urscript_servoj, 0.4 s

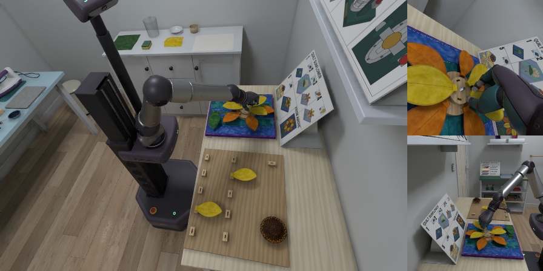R joints 29 33 58 106 -17 16 -34, 540 215 74, 22 0 -98, 50 86 11, 3, tips 16 34 124, 16 59 126, 7 45 63, -10 43 56, -22 41 51. Torso joints 555. Base. Camera 514 -606 883, -18 60 -78, 98 16 -11
servoj([0.5126, 0.5744, 1.0157, 1.8488, -0.2994, 0.2736, -0.5975])
rq_move(246)
set_thumb([0.016, 0.034, 0.124])
set_index([0.016, 0.059, 0.126])
set_middle([0.007, 0.045, 0.063])
set_ring([-0.010, 0.043, 0.056])
set_little([-0.022, 0.041, 0.051])
set_torso([0.555])
set_base([0.000, 0.000, 0.0000])

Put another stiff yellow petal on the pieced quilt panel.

servoj([0.4874, 0.5930, 0.9831, 1.8585, -0.3131, 0.2425, -0.5944])
rq_move(255)
set_thumb([0.017, 0.047, 0.120])
set_index([0.019, 0.044, 0.121])
set_ring([-0.010, 0.043, 0.055])
set_little([-0.021, 0.041, 0.051])
